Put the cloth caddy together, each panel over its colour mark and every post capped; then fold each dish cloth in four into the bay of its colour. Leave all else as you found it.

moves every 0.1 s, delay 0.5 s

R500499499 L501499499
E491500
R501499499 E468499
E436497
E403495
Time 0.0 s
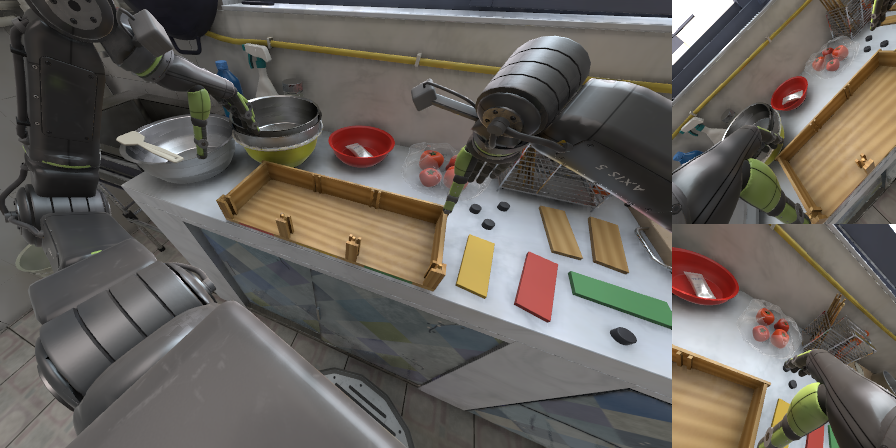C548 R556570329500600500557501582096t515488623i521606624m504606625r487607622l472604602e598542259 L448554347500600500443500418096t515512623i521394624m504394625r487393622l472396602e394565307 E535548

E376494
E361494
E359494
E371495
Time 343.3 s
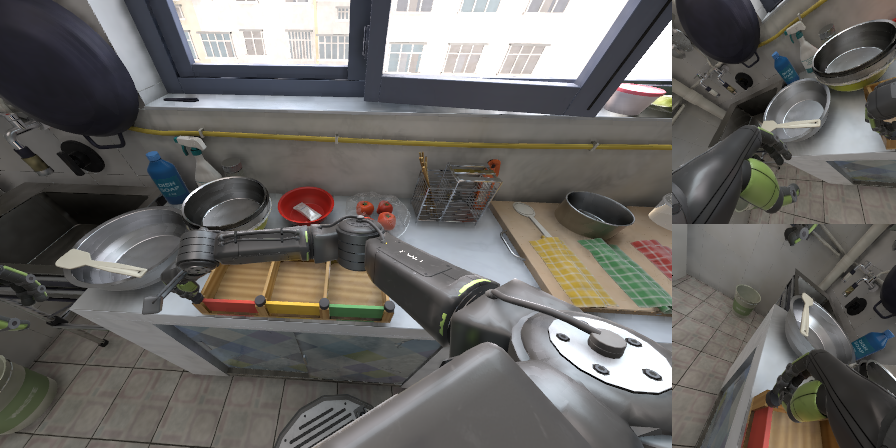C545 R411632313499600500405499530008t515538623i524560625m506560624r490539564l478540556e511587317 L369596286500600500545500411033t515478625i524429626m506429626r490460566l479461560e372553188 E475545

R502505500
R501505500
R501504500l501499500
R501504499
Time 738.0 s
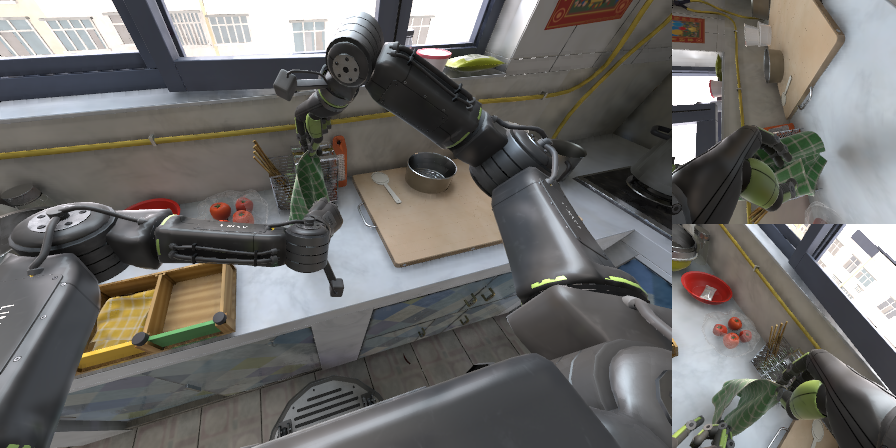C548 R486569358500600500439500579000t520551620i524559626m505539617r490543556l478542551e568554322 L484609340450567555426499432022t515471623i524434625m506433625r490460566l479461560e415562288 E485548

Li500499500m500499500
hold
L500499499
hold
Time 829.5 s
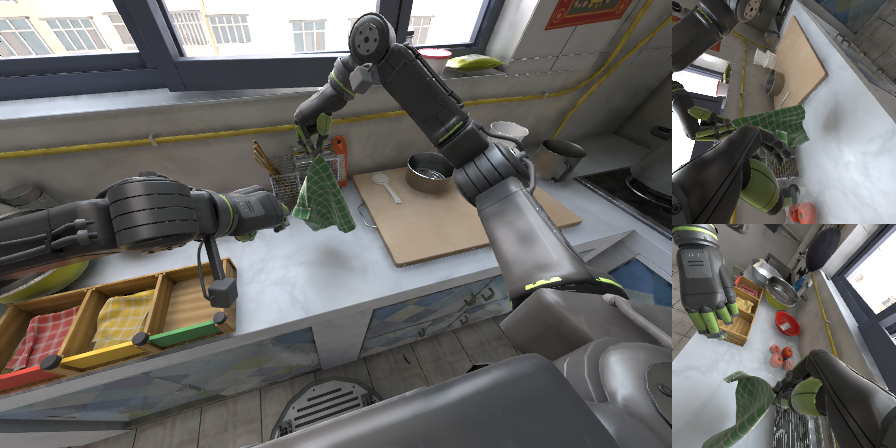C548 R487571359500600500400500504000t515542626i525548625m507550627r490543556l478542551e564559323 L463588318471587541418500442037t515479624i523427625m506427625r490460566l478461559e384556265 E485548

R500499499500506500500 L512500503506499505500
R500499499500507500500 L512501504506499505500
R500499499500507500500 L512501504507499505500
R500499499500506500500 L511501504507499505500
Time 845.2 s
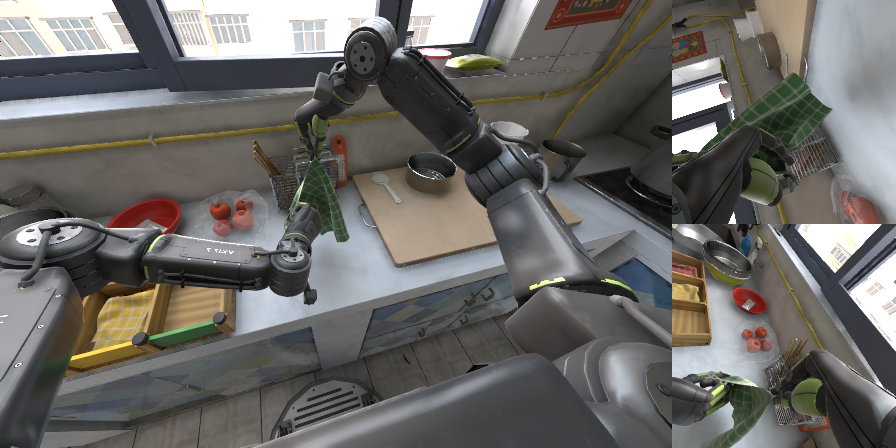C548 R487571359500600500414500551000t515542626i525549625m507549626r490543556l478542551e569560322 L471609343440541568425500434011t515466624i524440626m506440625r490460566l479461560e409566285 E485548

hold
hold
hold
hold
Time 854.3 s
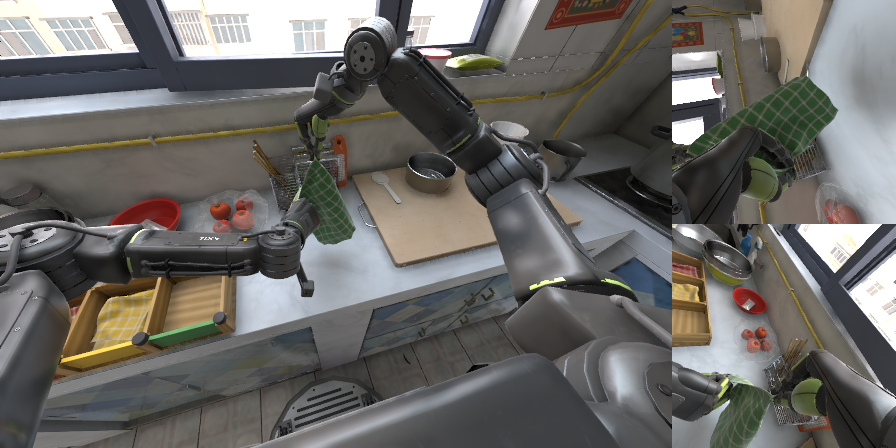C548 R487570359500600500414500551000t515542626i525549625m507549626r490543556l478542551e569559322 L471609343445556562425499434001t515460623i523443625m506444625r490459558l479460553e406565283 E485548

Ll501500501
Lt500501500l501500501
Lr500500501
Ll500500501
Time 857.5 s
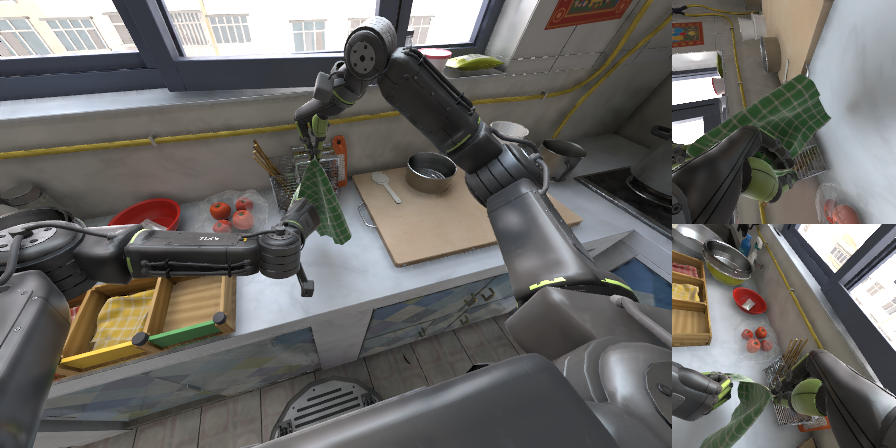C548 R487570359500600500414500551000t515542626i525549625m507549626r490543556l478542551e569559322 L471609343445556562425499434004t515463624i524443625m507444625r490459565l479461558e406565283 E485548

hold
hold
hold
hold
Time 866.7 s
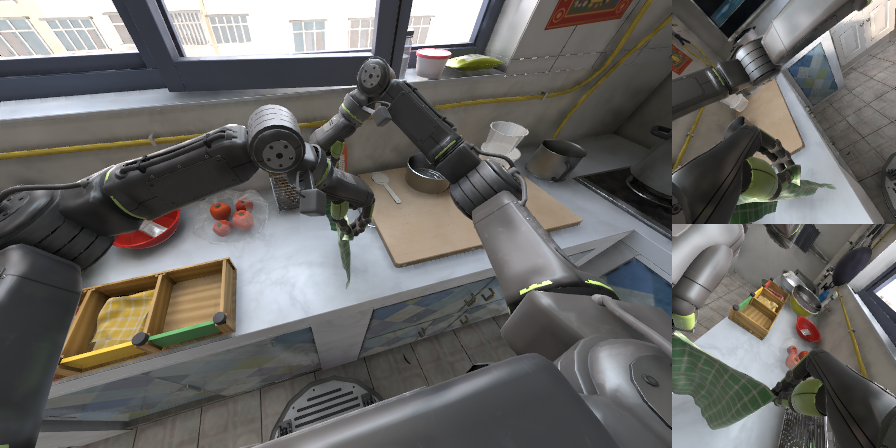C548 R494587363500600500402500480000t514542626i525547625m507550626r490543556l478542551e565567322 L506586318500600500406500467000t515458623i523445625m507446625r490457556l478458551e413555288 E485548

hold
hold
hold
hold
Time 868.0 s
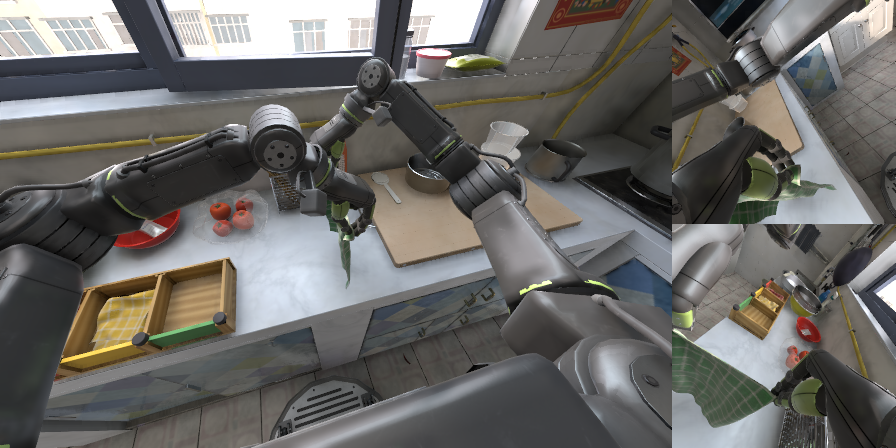C548 R494587363500600500402500479000t514542626i525547625m507550626r490543556l478542551e564567322 L506586318500600500405500468000t515458623i523445625m507446625r490457556l478458551e414555288 E485548

R500499500 L501500497
hold
hold
hold
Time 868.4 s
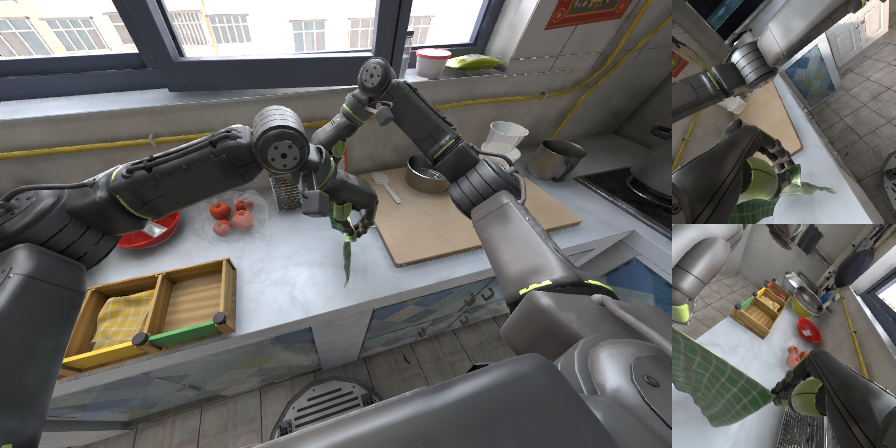C548 R495587364500600500403500477000t514542626i525547625m507550626r490543556l478542551e564566322 L507587317500600500405500470000t515458623i523445625m507446625r490457556l478458551e414556288 E485548

hold
hold
hold
hold
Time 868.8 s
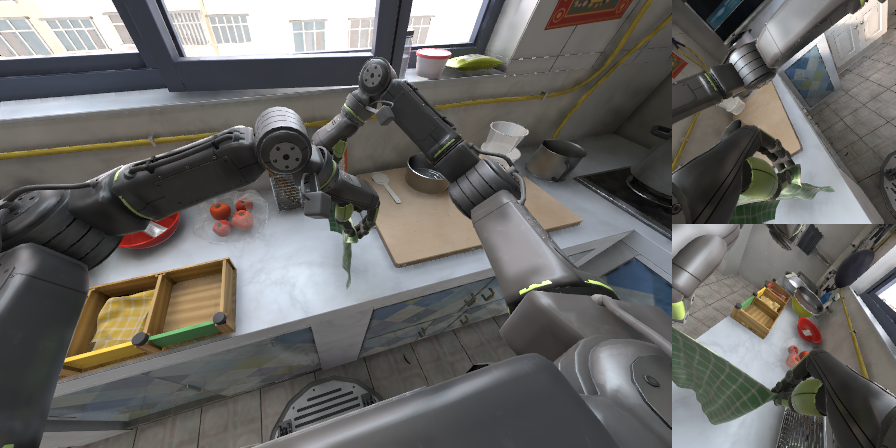C548 R495588365500600500403500477000t514542626i525547625m507550626r490543556l478542551e564566322 L508587317500600500405500470000t515458623i523445625m507446625r490457556l478458551e415556288 E485548

hold
hold
hold
hold
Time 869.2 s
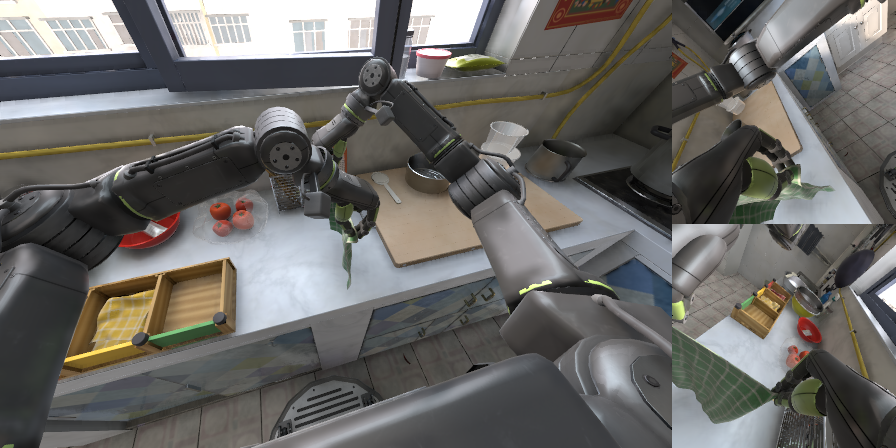C548 R495588365500600500403500477000t514542626i525547625m507550626r490543556l478542551e564566322 L508587317500600500405500470000t515458623i523445625m507446625r490457556l478458551e415556288 E485548

R499499499500499500500
hold
hold
hold
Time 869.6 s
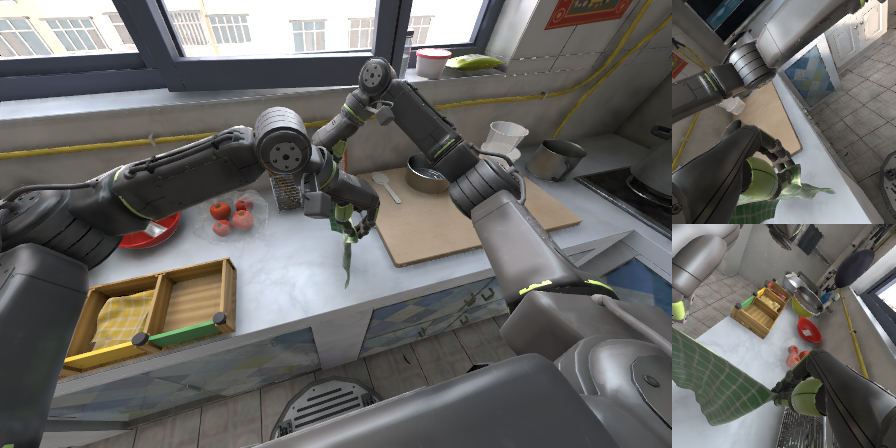C548 R495588365500600500403500477000t514542626i525547625m507550626r490543556l478542551e564566322 L508587317500600500405500470000t515458623i523445625m507446625r490457556l478458551e415556288 E485548

hold
hold
hold
hold
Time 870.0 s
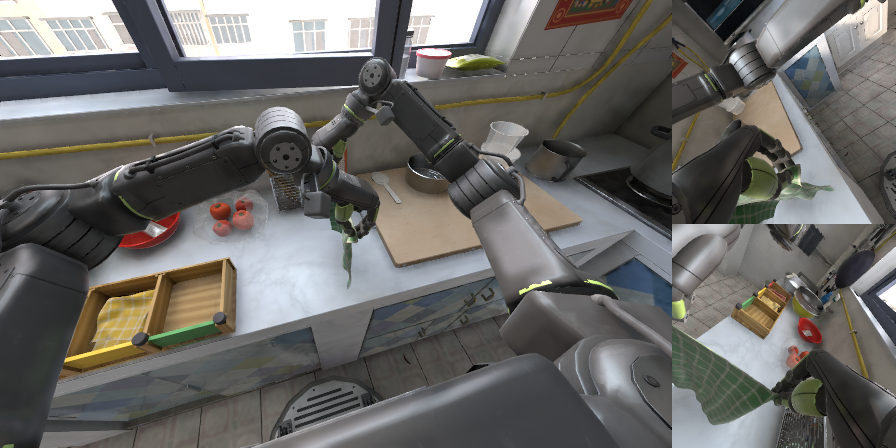C548 R495588365500600500403500476000t514542626i525547625m507550626r490543556l478542551e564566322 L508587317500600500405500470000t515458623i523445625m507446625r490457556l478458551e415556288 E485548

hold
R500500499 L501500499
R502502500 L502501499
R505504501 L505504500
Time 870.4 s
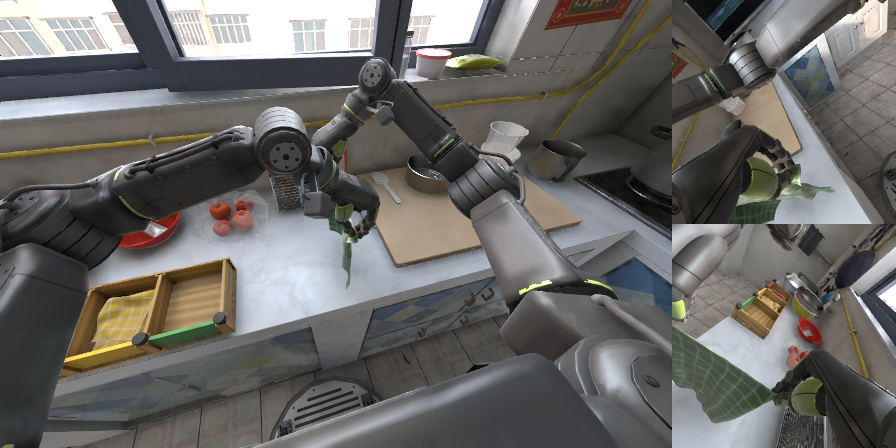C548 R495588365500600500403500476000t514542626i525547625m507550626r490543556l478542551e564566322 L508587317500600500405500470000t515458623i523445625m507446625r490457556l478458551e415556288 E485548

R507506501 L508507500
R508508501 L509509501
R507510500 L508510501
R503510499 L503511499
R498511499 L498512497
R493512498 L492512496
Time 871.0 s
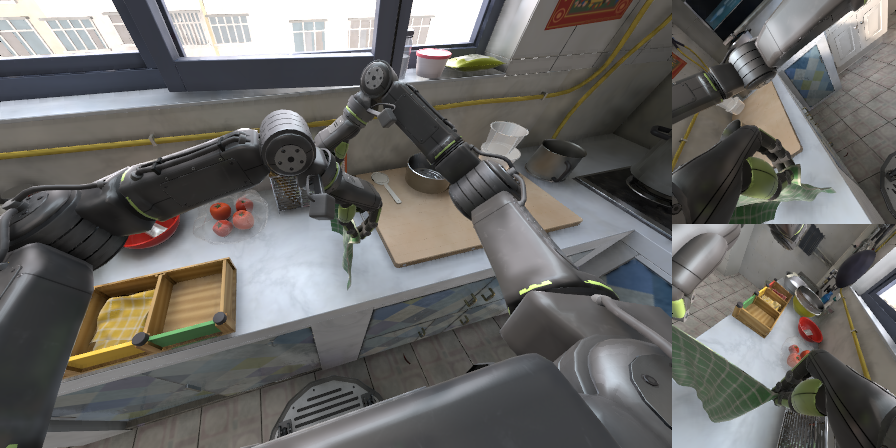C548 R497590365500600500403500476000t514542626i525547625m507550626r490543556l478542551e565567322 L510589317500600500405499470000t515458623i523445625m507446625r490457556l478458551e417557289 E485548

R489512496 L489512496
R488511495 L488512496e489507495
R488511496 L489512495e489505495
R488510496 L488512495
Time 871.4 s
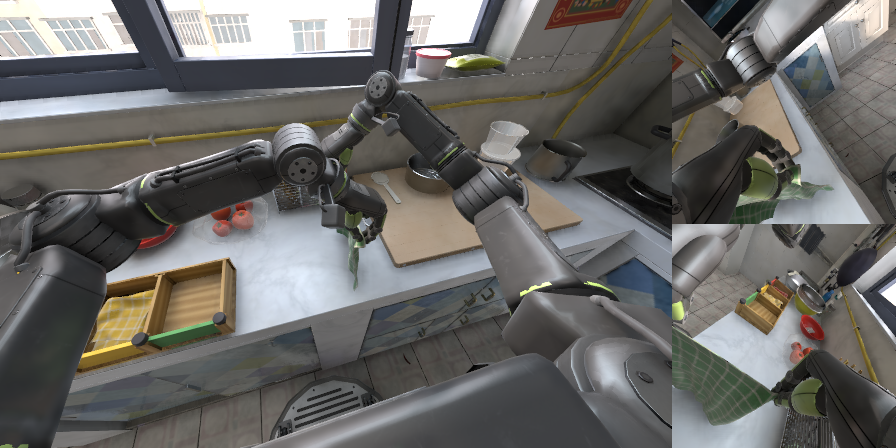C548 R498595366500600500403500476000t514542626i525547625m507550626r490543556l478542551e566570321 L512594318499600499405499470000t515458623i523445625m507446625r490457556l478458551e418560290 E485548

R487509496 L487511495
R486509495 L486511495
R486510495 L486512495
R487511495 L487512495
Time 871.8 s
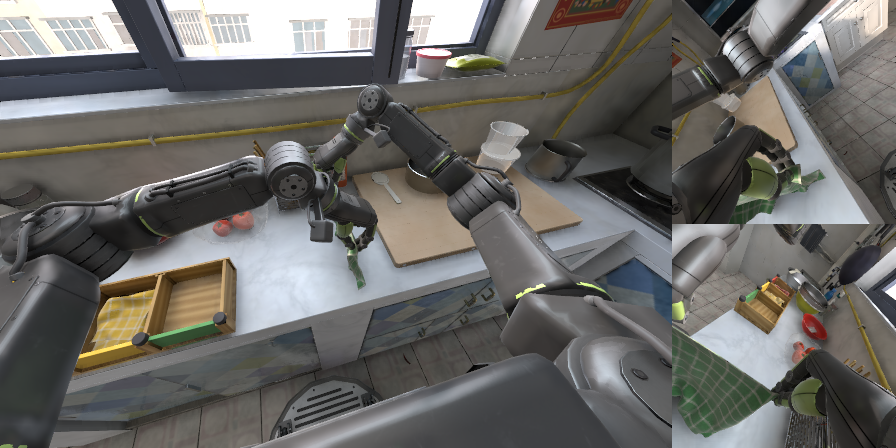C548 R494600365500600500403500476000t514542626i525547625m507550626r490543556l478542551e565573321 L507600317500600500405500470000t515458623i523445625m507446625r490457556l478458551e413562288 E485548

R488511495e494503500 L488511495
R488510495 L488510495
R488509495 L487510496
R487510495 L487510495
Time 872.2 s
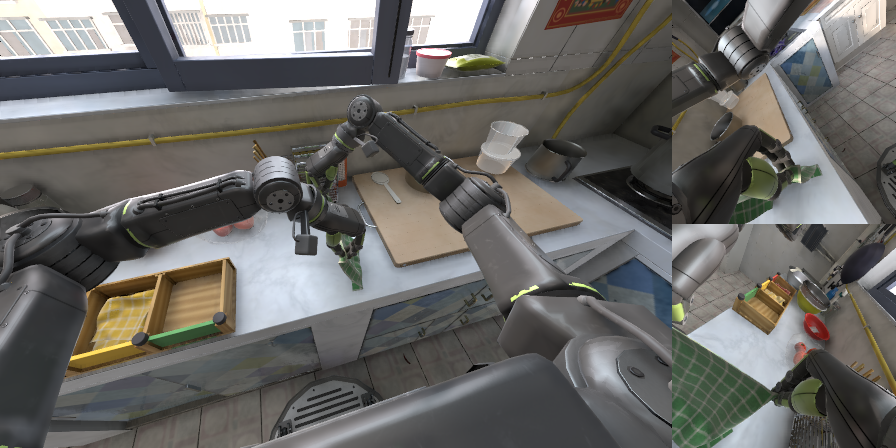C548 R489605363500600500403500476000t514542626i525547625m507550626r490543556l478542551e562575321 L502605315500600500405500470000t515458623i523445625m507446625r490457556l478458551e408565285 E485548

R487511496 L487510495
R488511496 L487510495
R488510496 L487510495
R488510495 L488510495
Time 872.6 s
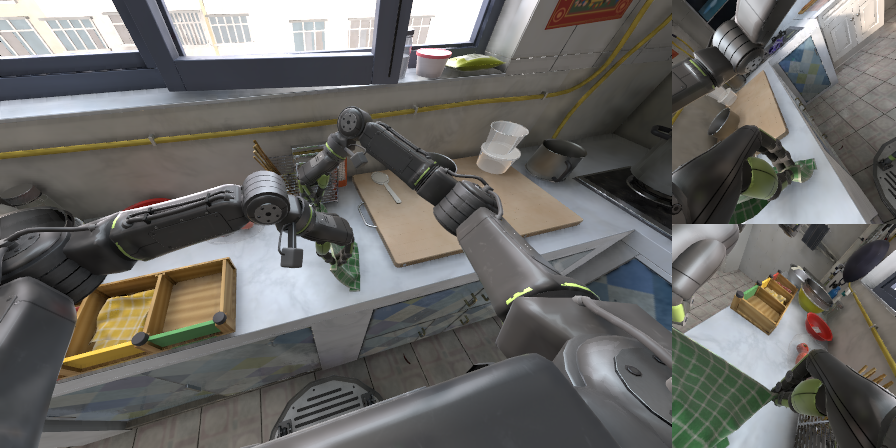C548 R484609361500600500403500476000t514542626i525547625m507550626r490543556l478542551e559577320 L497610314500600500405500470000t515458623i523445625m507446625r490457556l478458551e403568281 E485548

R488510495 L487510495
R488509496 L487510495
R488509496 L487510495
R488509497 L488509496
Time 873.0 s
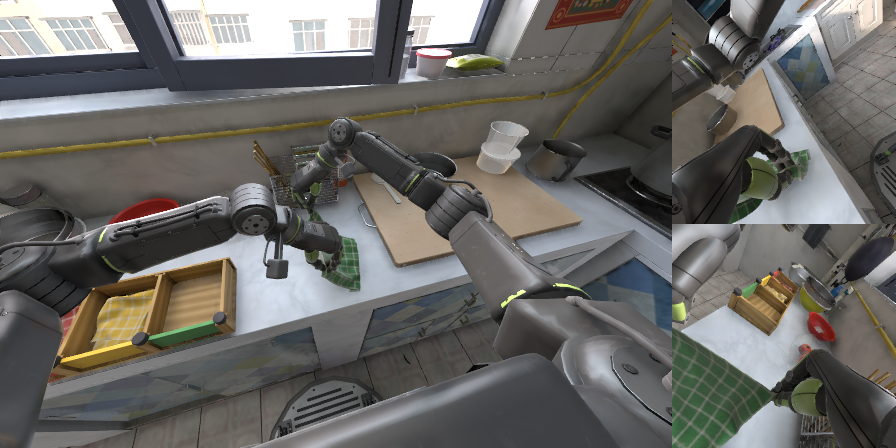C548 R478615360500600500403500476000t514542626i525547625m507550626r490543556l478542551e556579320 L491615312500600500405500470000t515458623i523445625m507446625r490457556l478458551e399571277 E485548

R489508497 L490508496
R493504498 L493505497
R497502498 L497503498
R499500499
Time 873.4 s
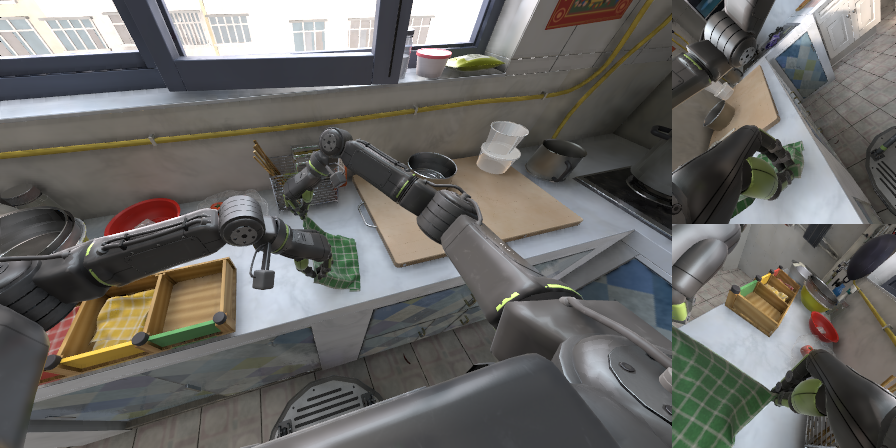C548 R473619358500600500403500476000t514542626i525547625m507550626r490543556l478542551e552582319 L486619311500600500405500470000t515458623i523445625m507446625r490457556l478458551e394574273 E485548

L500500499
hold
hold
hold
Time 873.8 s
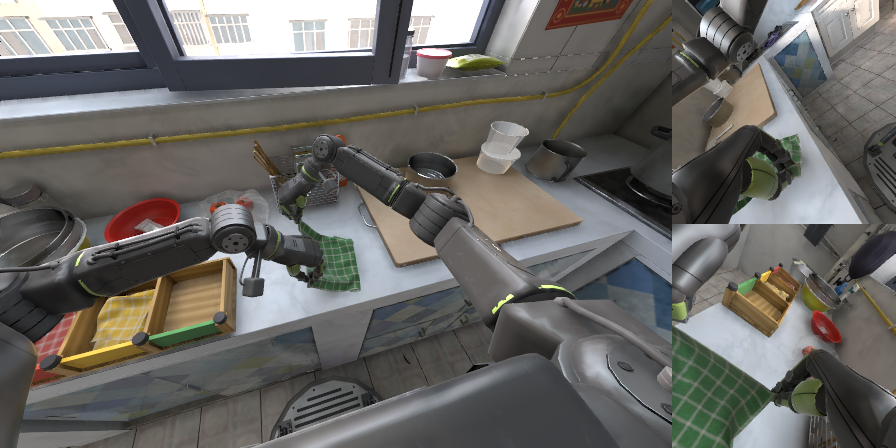C548 R470622358500600500403500476000t514542626i525547625m507550626r490543556l478542551e549583319 L483622310500600500405500470000t515458623i523445625m507446625r490457556l478458551e392575271 E485548

hold
hold
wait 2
R501497499500501500500 L502497499
R502495500 L504495499
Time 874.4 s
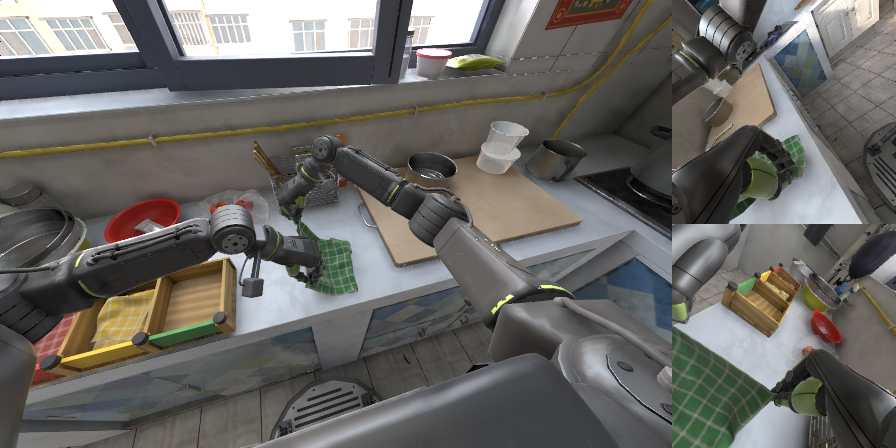C548 R470622358500600500403500476000t514542626i525547625m507550626r490543556l478542551e549583319 L482622310500600500405500470000t515458623i523445625m507446625r490457556l478458551e392575270 E485548

R505492501500501500500 L506492501
R508489502500502500500 L507489502
R510486503500504500500 L509486502e506491508
R512485504500504500500 L511483503e508489510
R513483506500504500500 L512482504
R514482507500505500500 L513482504
R513480506500505500500 L513481504
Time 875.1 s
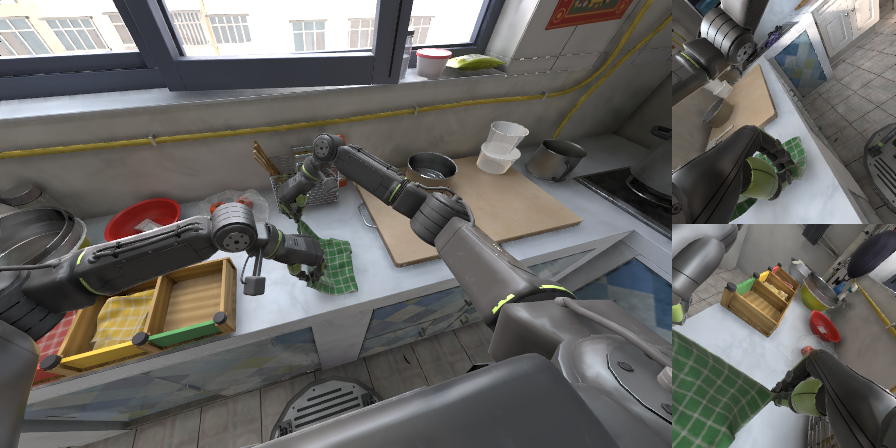C548 R471620358500600500402500478000t514542626i525547625m507550626r490543556l478542551e551582319 L484620311500600500405500470000t515458623i523445625m507446625r490457556l478458551e394574272 E485548

R513480505500505500500 L513481503
R513481504500505500500 L513481504
R514482504500506500500 L514482505
R515481505500506500500 L514483505
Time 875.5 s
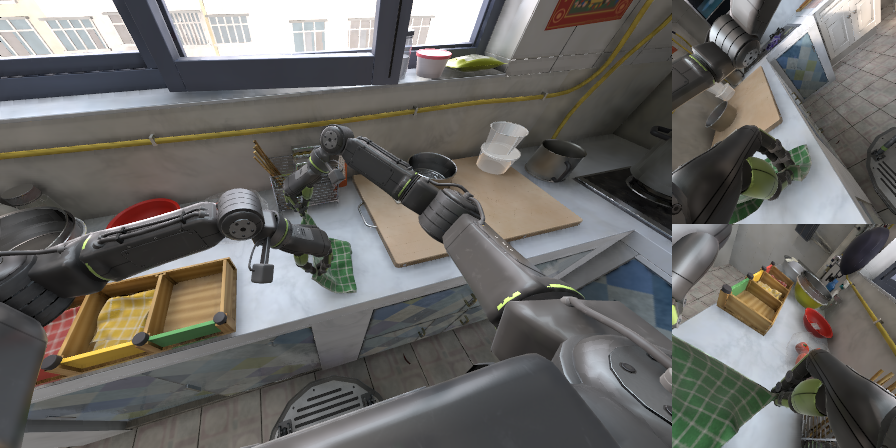C548 R476614361500600500401500484000t514542626i525547625m507550626r490543556l478542551e556579320 L488614313500600500405500470000t515458623i523445625m507446625r490457556l478458551e397570277 E485548

R516481505500507500500e513489501 L514482504
R515481504500508500500 L514482504
R514482504500508500500 L514482504
R514482505500508500500 L514483504
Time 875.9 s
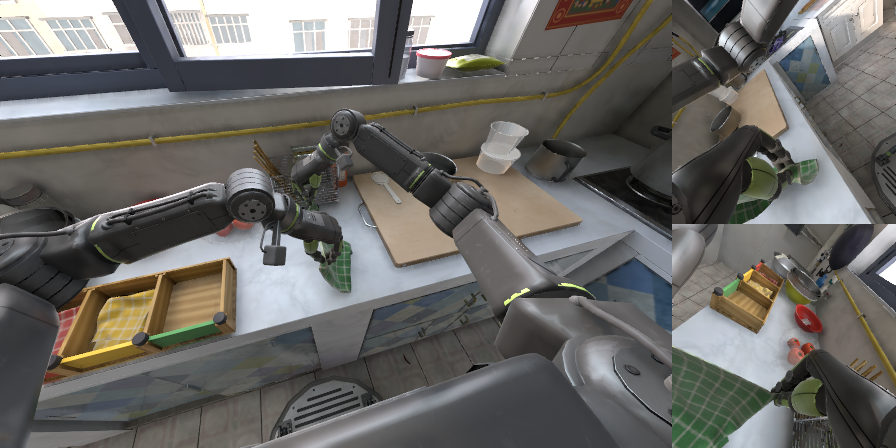C548 R481606363500600500400500492000t514542626i525548625m507550626r490543556l478542551e560577320 L494606315500600500405500470000t515458623i523445625m507446625r490457556l478458551e403566281 E485548

R515483505500508499500 L514483505
R515483505500508499500 L515483505
R514483505500508500500 L515483505
R515484505500509500500 L515485505
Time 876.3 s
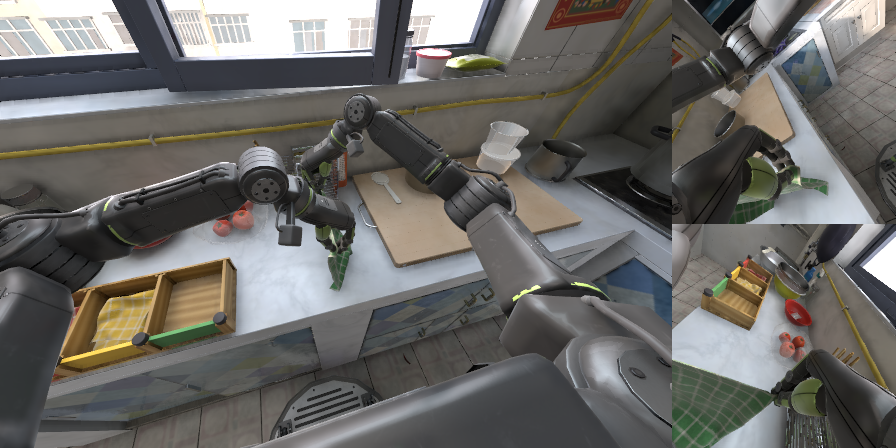C548 R488599366500600500400500503000t514542626i525548625m507550626r490543556l478542551e566573320 L500599318500600499405499470000t515458623i523445625m507446625r490457556l478458551e408562285 E485548

R515486505500509500500 L515486505e517490507
R515490505500509500500 L516488505e517491506
R516492506500508500500 L517490506e517492505
R516494506500508500500 L518492506
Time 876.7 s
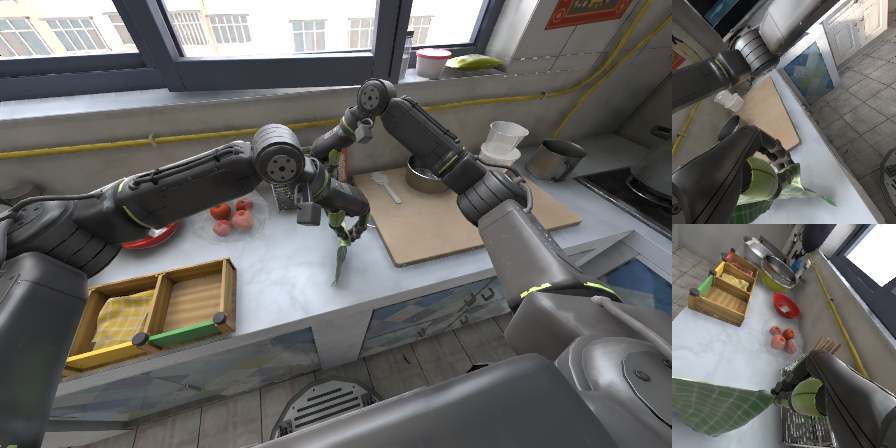C548 R494592368500600500401500515000t514542626i525548625m507550626r490543556l478542551e571570320 L507592320500600499405499470000t515458623i523445625m507446625r490457556l478458551e415558289 E485548

R516496506500509500500 L518495506
R514497505500507500500 L515497505
R511497503500506500500 L512497503
R507498502500504499500 L508498502
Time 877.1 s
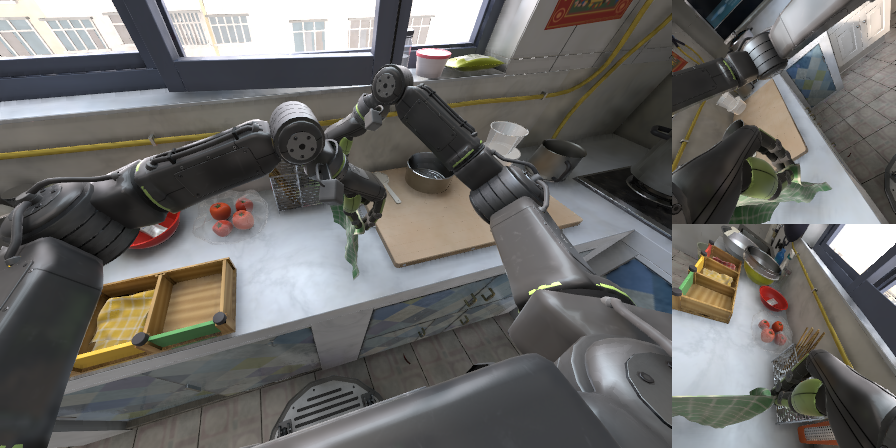C548 R501587371500600500404500528000t514542626i525548625m507549626r490543556l478542551e575568319 L513587323499600499405499470000t515458623i523445625m507446625r490457556l478458551e422554291 E485548

R504498501500502499500 L504498501
R501499499500501500500 L501499499
hold
hold
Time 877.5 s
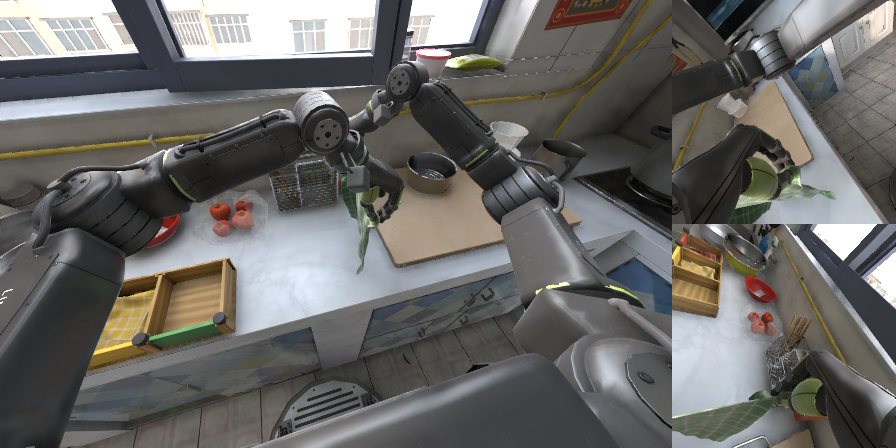C549 R508586374500600500408500538000t514542626i525548625m507549626r490543556l478542551e579567318 L520585326499600499405499470000t515458623i523445625m507446625r490457556l478458551e429552293 E485548

R500498499
hold
hold
hold
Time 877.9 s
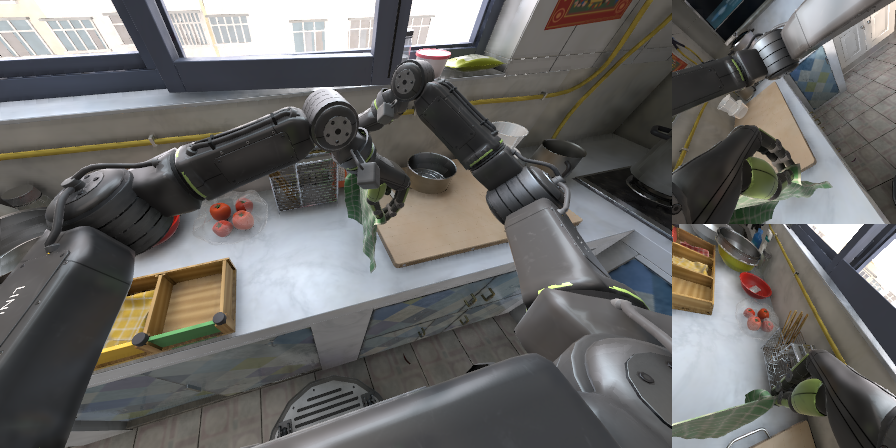C549 R510586375500600500409500541000t514542626i525548625m507549626r490543556l478542551e580567317 L523585327500600499405499470000t515458623i523445625m507446625r490457556l478458551e431552293 E485548

hold
hold
hold
hold
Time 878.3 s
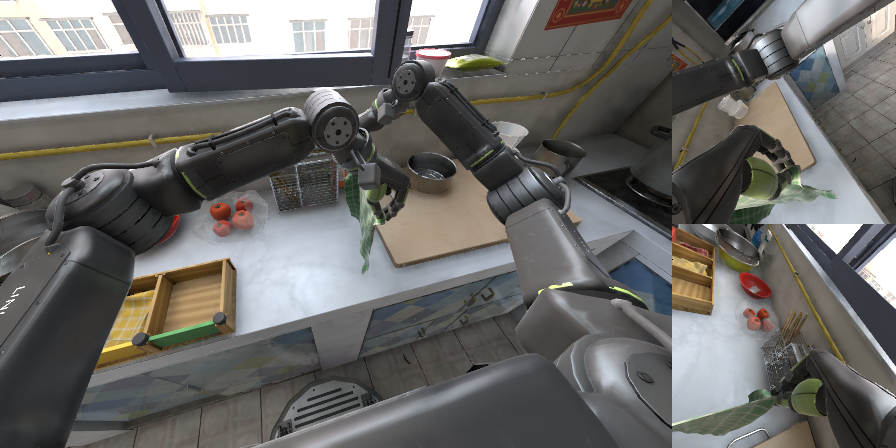C548 R510586375500600500409500541000t514542626i525548625m507549626r490543556l478542551e580567317 L523585327500600500405500470000t515458623i523445625m507446625r490457556l478458551e431552293 E485548

hold
hold
hold
hold
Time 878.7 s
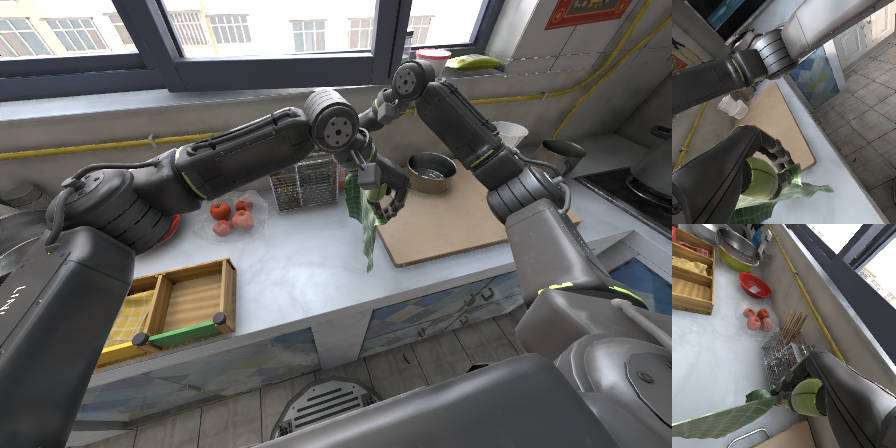C548 R510586375500600500409500541000t514542626i525548625m507549626r490543556l478542551e580567317 L523585327500600500405500470000t515458623i523445625m507446625r490457556l478458551e431552293 E485548

hold
hold
hold
hold
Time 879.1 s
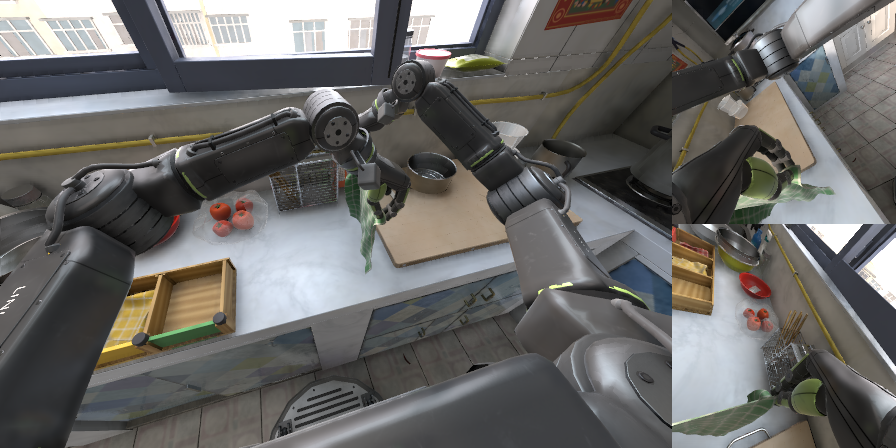C548 R510586375500600500409500541000t514542626i525548625m507549626r490543556l478542551e580567317 L523585327500600500405500470000t515458623i523445625m507446625r490457556l478458551e431552293 E485548

hold
hold
hold
R499499498501498500500
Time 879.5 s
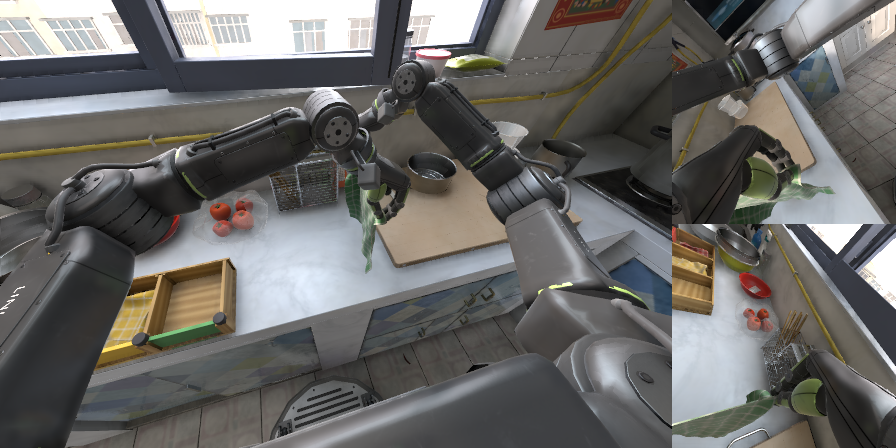C548 R510586375500600500409500541000t514542626i525548625m507549626r490543556l478542551e580567317 L523585327500600500405500470000t515458623i523445625m507446625r490457556l478458551e431552293 E485548

R499499498502496501500 L499499498500500499500
R500499498502495501500 L499499498501500498500
R500499498503493502500
R499499498504492502500 L499500499500501498500
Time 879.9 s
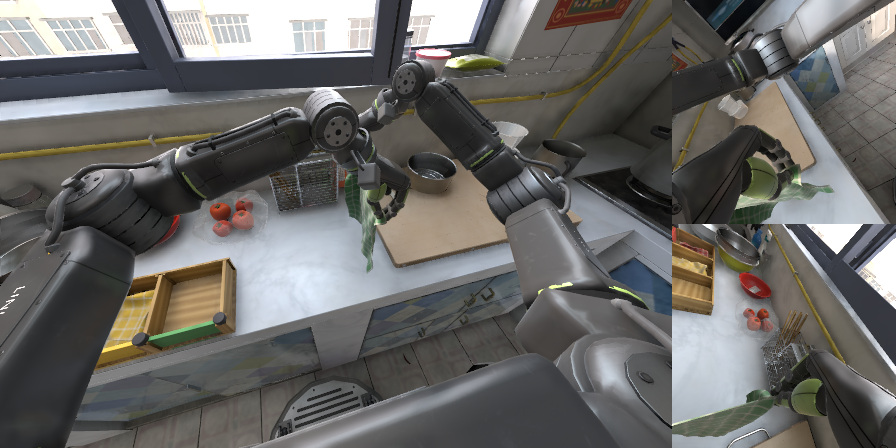C548 R510586375500600500409500541000t514542626i525548625m507549626r490543556l478542551e580567317 L523585327500600500405500470000t515458623i523445625m507446625r490457556l478458551e431552293 E485548

R500499499504491502500 L499500499500501498500
R500498499504491502500 L498499498501500498500
R499498498504491503500
R499499497504491503500 L499499498500500498500
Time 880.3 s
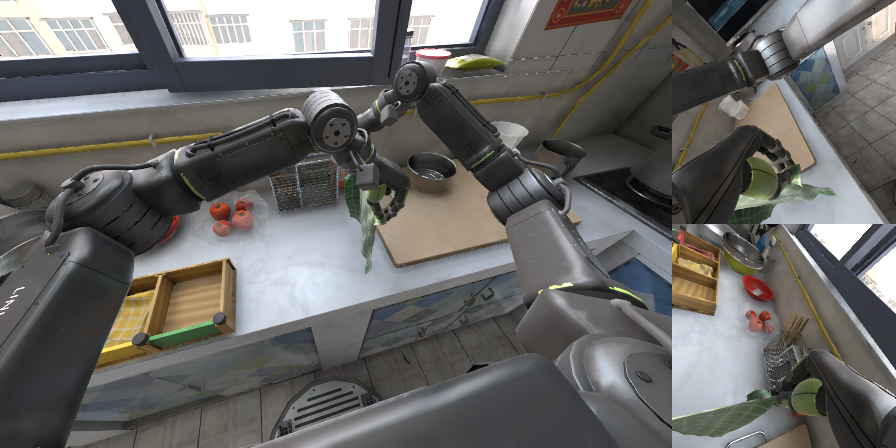C548 R510586375499600503406498535000t514542626i525548625m507549626r490543556l478542551e580568317 L523585327501600500405501470000t515458623i523445625m507446625r490457556l478458551e430553293 E485548

R500499498504491502500 L500499498500500498500
R500499498504492502500 L499499498501500498500
R500499498505492502500
R500499498506493503500 L499499499501500498500
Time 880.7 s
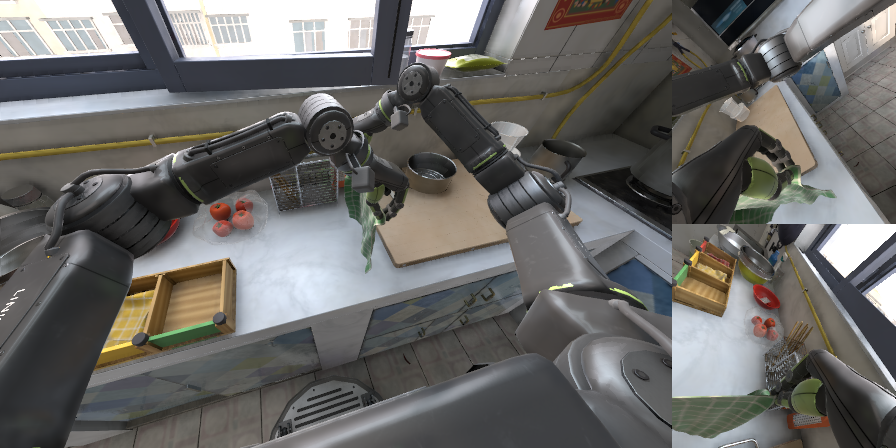C549 R510586375494600508403493522000t514542626i525547625m507549626r490543556l478542551e581570316 L522585327504600501405504470000t515458623i523445625m507446625r490457556l478458551e429554293 E485548

R500498498507494503500 L499499499
R500499497508495503500 L498500498500500498500
R500499497509496503500
R500499497509497503500 L499499499501500498500
